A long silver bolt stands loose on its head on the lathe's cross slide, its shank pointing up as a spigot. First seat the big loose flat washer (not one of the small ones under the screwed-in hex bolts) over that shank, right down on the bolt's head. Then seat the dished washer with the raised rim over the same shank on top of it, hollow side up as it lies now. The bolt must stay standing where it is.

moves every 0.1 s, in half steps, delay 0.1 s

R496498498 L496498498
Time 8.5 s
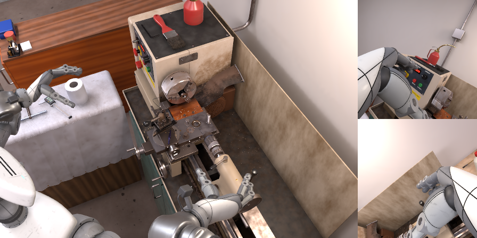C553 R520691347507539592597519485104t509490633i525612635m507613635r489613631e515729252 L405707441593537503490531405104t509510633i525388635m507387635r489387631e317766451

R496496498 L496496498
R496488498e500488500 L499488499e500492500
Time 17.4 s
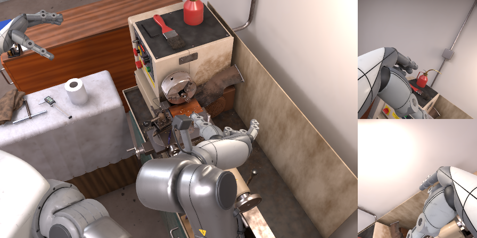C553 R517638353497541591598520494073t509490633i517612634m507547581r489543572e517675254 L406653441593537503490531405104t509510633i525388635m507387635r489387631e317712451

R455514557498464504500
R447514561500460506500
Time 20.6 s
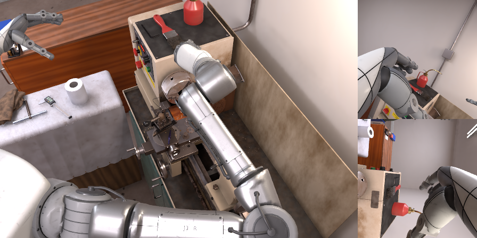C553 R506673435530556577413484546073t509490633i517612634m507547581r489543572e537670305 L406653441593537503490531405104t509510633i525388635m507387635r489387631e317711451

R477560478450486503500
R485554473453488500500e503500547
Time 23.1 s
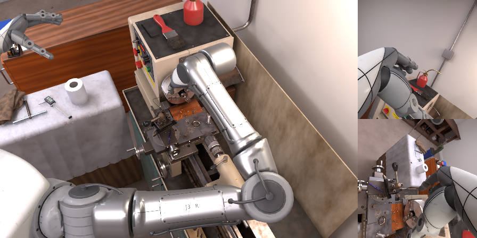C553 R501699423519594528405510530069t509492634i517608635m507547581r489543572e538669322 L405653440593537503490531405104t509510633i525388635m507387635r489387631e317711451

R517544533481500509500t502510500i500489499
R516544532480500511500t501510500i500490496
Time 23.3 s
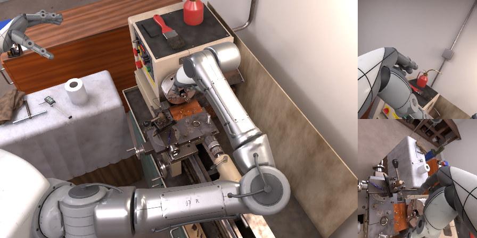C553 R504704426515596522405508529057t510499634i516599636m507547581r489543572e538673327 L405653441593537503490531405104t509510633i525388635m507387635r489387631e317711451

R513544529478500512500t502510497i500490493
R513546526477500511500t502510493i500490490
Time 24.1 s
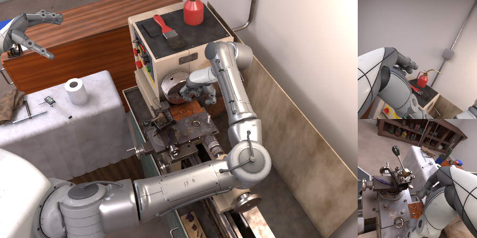C553 R509725436498600491404500527029t514518623i517579624m507547581r489543572e533684349 L405653441593537503490531405104t509510633i525388635m507387635r489387631e317711451

R501546501496500501500t501503500
R500540500t500502500i500497499m500500499
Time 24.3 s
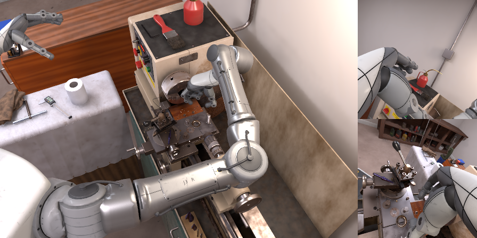C553 R509731436496599489404500527027t515520622i517579624m507547581r489543572e532687351 L405653441593537503490531405104t509510633i525388635m507387635r489387631e317711451

R499530499t500507499i501491497m500500497r500500497
R499516499t500502500i500501500m500500499r500500499
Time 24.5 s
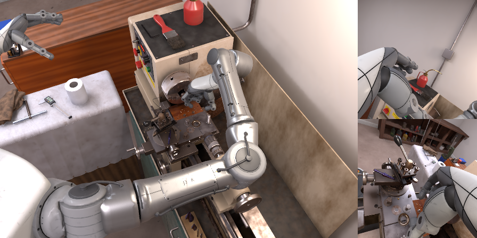C553 R509735436496599488404500527025t515521622i517577623m507547580r489543572e531689352 L405653441593537503490531405104t509510633i525388635m507387635r489387631e317711451

Rm500500501
Rr500500502
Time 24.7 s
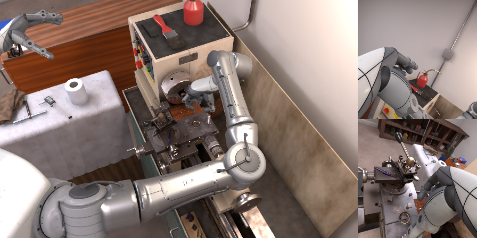C553 R509737436497599488404500527021t515524622i517576623m507547579r489543570e531691352 L405653441593537503490531405104t509510633i525388635m507387635r489387631e317711451

Rr500500501
hold
hold
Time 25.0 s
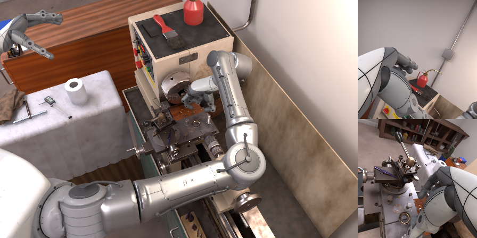C553 R509736436497599488404500527024t515523622i517579624m507547580r489543571e531691352 L405653441593537503490531405104t509510633i525388635m507387635r489387631e317711451

hold
R478498488
R462500478t500507499i501493498m500500499r500500499
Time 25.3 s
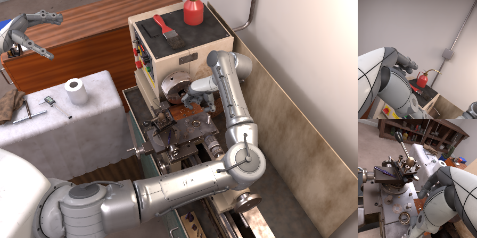C553 R509736436497599488404500527024t515523622i517579624m507547580r489543571e531691352 L405653441593537503490531405104t509510633i525388635m507387635r489387631e317711451

R461514476t500501500i500499500m501500500r500501500
R469528482t500505499i500496499m500500499r500500499e500512492
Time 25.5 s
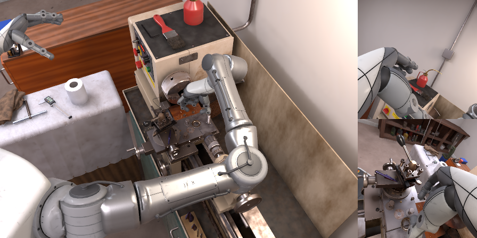C553 R505737434497599488404500527019t516526622i517575623m507547580r489543571e532691350 L405653441593537503490531405104t509510633i525388635m507387635r489387631e317711451

R482542490t500499500i500501501m500500501r500500501e497516500
R493546496
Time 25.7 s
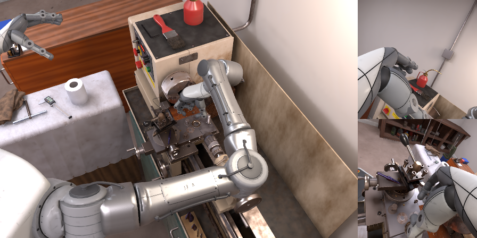C553 R502741432497599488404500527018t516527622i517575623m507547580r489544571e532692348 L405653441593537503490531405104t509510633i525388635m507387635r489387631e317711451

R499548499
R500548497
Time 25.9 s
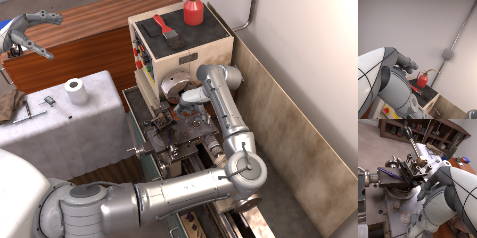C553 R502746432497599488404500527019t516526622i517576623m507547581r489544572e532694348 L405653441593537503490531405104t509510633i525388635m507387635r489387631e317711451

R497546497
R497544497
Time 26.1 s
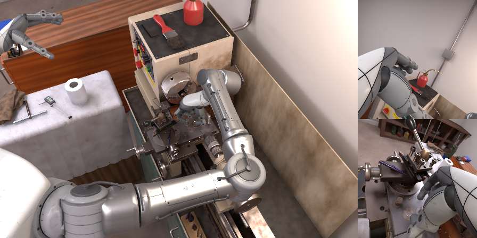C553 R502752432496599488404500527019t516526622i517576623m507547581r489544572e532697348 L405653441593537503490531405104t509510633i525388635m507387635r489387631e317711451

R497538497
R497528497
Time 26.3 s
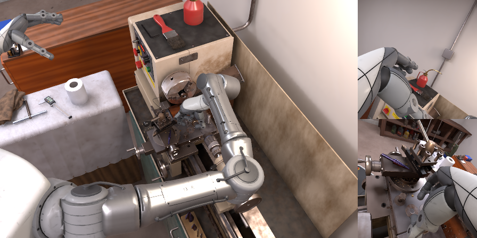C553 R502757432496599488404500527019t516526622i517576623m507547581r489544572e531700348 L405653441593537503490531405104t509510633i525388635m507387635r489387631e317711451

R499520499
R499514499
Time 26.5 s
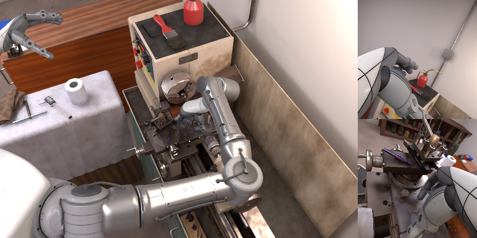C553 R502760432496599488404500527019t516526622i517576623m507547581r489544572e530701348 L405653441593537503490531405104t509510633i525388635m507387635r489387631e317711451

hold
Rt500500501
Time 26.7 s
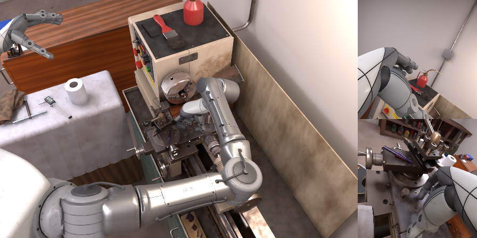C553 R502760432496599489404500527019t516526621i518575623m507547581r489544572e530702348 L405653441593537503490531405104t509510633i525388635m507387635r489387631e317711451

Ri499501501
hold
Rt500501501i499500501
Rt500504501i500496501
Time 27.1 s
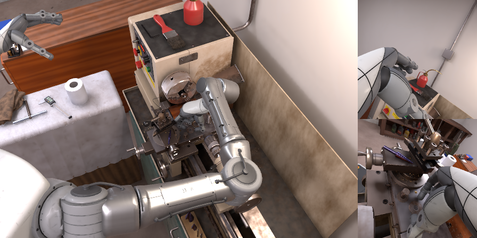C553 R502760432497599489404500527019t516526622i517575623m507547581r489544572e530702348 L405653441593537503490531405104t509510633i525388635m507387635r489387631e317711451

hold
R499506499t501505500
Rt501505500i501496501
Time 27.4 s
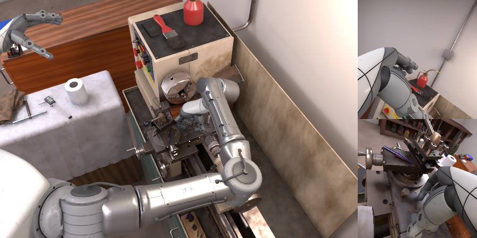C553 R502760432497599489404500527016t516528622i518573623m507547581r489544572e530702348 L405653441593537503490531405104t509510633i525388635m507387635r489387631e317711451

Rt501505500i501496501
Rt500504500
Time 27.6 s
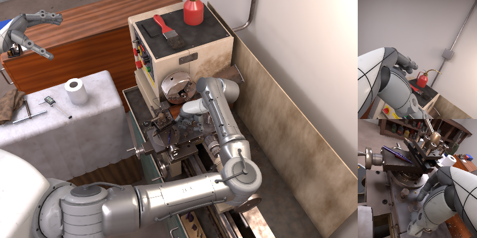C553 R501760432497599489404500527012t516531622i518572623m507547581r489544572e530702348 L405653441593537503490531405104t509510633i525388635m507387635r489387631e317711451

Rt500501500i499500500m500500499
R502504496t500503499i500497499m500500498r500500498
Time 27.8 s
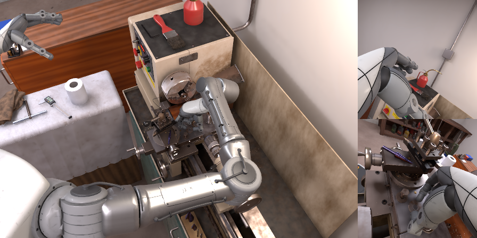C553 R501760432496599489404500527010t517532622i518570623m507547581r489544572e530702348 L405653441593537503490531405104t509510633i525388635m507387635r489387631e317711451

R502498496t500505499i500496499m500500496r500500497
R500490497t500504499r500500497
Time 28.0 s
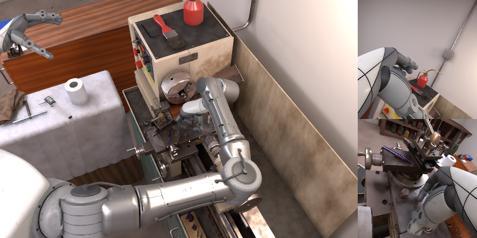C553 R501760432496599489404500527010t517532622i518571623m507547580r489544571e530702348 L405653441593537503490531405104t509510633i525388635m507387635r489387631e317711451

R499480499m500500497r500500497
R497468497t500504499m500500497r500500497
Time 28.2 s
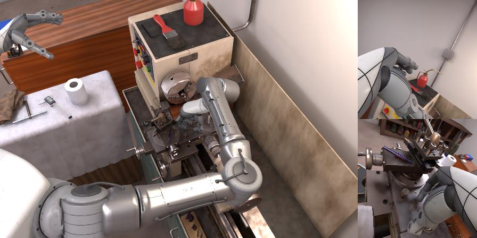C553 R502760432497599488404500527010t517533622i518571624m507547577r489544569e530702348 L405653441593537503490531405104t509510633i525388635m507387635r489387631e317711451

R497454497500502500500t500503499i501497499m500500497r500500497
R499444499500506500500m500500497r500501498
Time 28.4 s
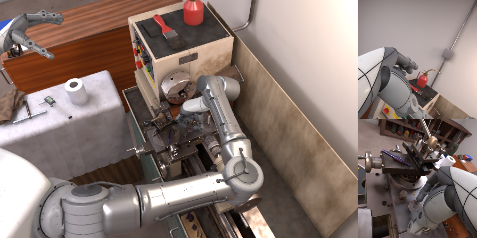C553 R502757432497599489404500528010t517533622i518571624m507547575r489544567e531701347 L406653441593537503490531405104t509510633i525388635m507387635r489387631e317711451

R508442503500514500500e509464497
R521446508499524501500e509466495
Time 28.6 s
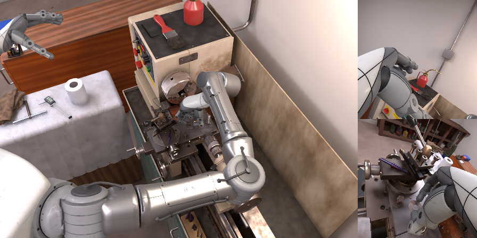C553 R502751432496599489404500529010t517533622i518571624m507547573r489544565e532698347 L405653441593537503490531405104t509510633i525388635m507387635r489387631e317711451

R535462514499532501500
R546482520500534500500
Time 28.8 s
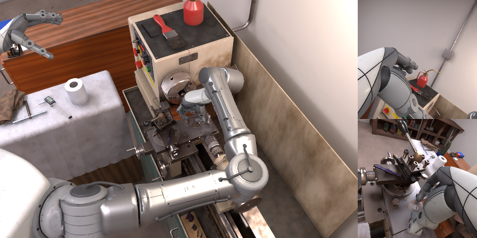C553 R504745433495599489407500537010t517533622i518571624m507547573r489545565e533694346 L405653441593537503490531405104t509510633i525388635m507387635r489387631e317711451

R553494521501534499500
R553498521501534499500
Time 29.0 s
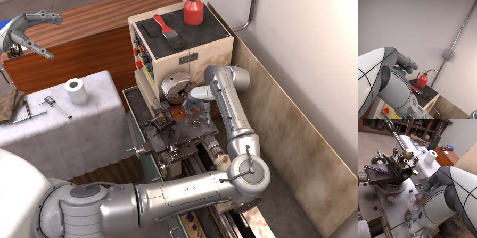C553 R509743435494599489413500549010t517533622i518571624m507547573r489545565e533692344 L405653441593537503490531405104t509510633i525388635m507387635r489387631e317711451

R545500518500526500500
R532500514500516500500i500496498m500500501
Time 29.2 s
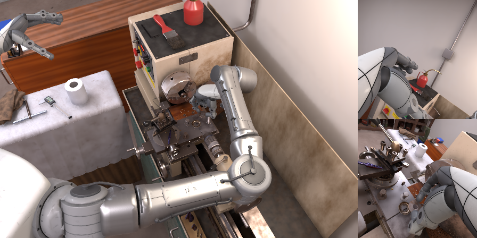C553 R515743438492599490420500560010t517533622i518571624m507547573r489545565e534692344 L405653441593537503490531405104t509510633i525388635m507387635r489387631e317711451

R517498509501508499500t500504499i500495498m500501500
Rt500503500i500496499
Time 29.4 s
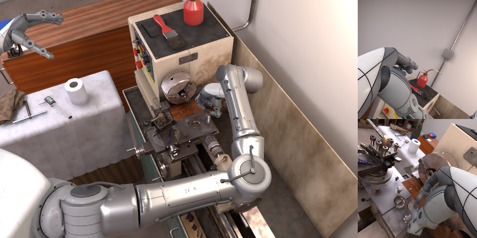C553 R519743440491599490424500565010t517533622i518571624m507547573r489545565e533692344 L406653441593537503490531405104t509510633i525388635m507387635r489387631e317711451

hold
Rt500503499m500500501
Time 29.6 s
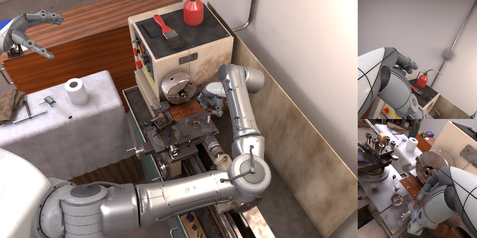C553 R520743441491599491425500566010t517532622i518570623m507548573r489545565e533692344 L405653441593537503490531405104t509510633i525388635m507387635r489387631e317711451

Rt500503499
hold
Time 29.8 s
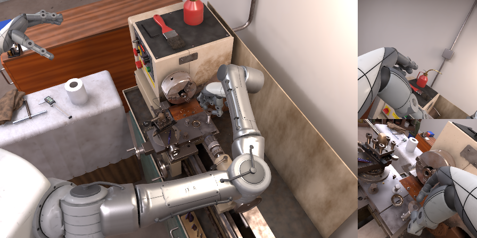C553 R520743440492599491425500566010t517532623i518570624m507548573r489545565e533692344 L405653441593537503490531405104t509510633i525388635m507387635r489387631e317711451

R497504497
R497512497
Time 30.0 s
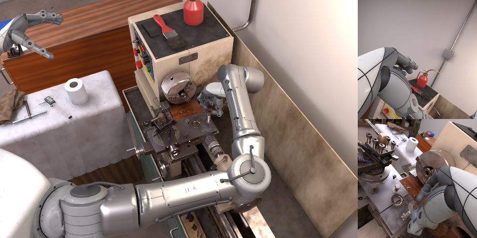C553 R520743440492599491425500566010t517532623i518570624m507548573r489545565e533692344 L405653441593537503490531405104t509510633i525388635m507387635r489387631e317711451

R497520497
R499520499
